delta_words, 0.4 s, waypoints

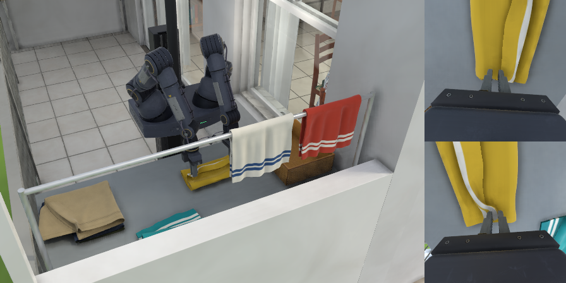R -87 1292 1472, 6 99 -13, 43 -14 -89, 12. L 89 1290 1562, 6 99 -13, -43 15 89, 12. Base. Camera 2143, 0 60 80, 100 0 0

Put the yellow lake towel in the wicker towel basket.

R left 4 up 1 away 2 tipaway 0 close 3 L right 0 B500500500
